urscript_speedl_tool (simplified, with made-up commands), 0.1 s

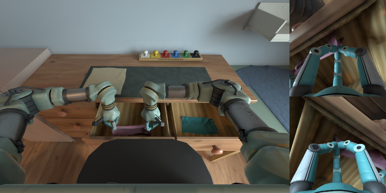R 33 591 266, 3 97 -23, -100 3 0, 0, tips 0 -9 143, 7 4 143, -6 0 142. L -177 593 268, -3 97 -24, -100 -3 1, 0, tips 0 9 144, 7 -4 143, -7 -4 143. Base. Head 0 50. Camera 1389, 0 77 63, 100 0 0

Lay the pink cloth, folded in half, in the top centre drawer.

right: speedl(in_tool([-0.005, 0.000, 0.007, -0.04, -0.01, 0.00]), a=5)
right: rq_move(243)
right: set_thumb([0.000, 0.000, 0.000])
right: set_index([0.000, 0.000, 0.000])
right: set_middle([0.000, 0.000, 0.000])
left: speedl(in_tool([-0.001, -0.001, 0.010, 0.00, 0.00, 0.00]), a=5)
left: rq_move(244)
left: set_thumb([0.000, 0.000, 0.000])
left: set_index([0.000, 0.000, 0.000])
left: set_middle([0.000, 0.000, 0.000])
set_base([0.000, 0.000, 0.00])
set_head([0.00, 0.00])
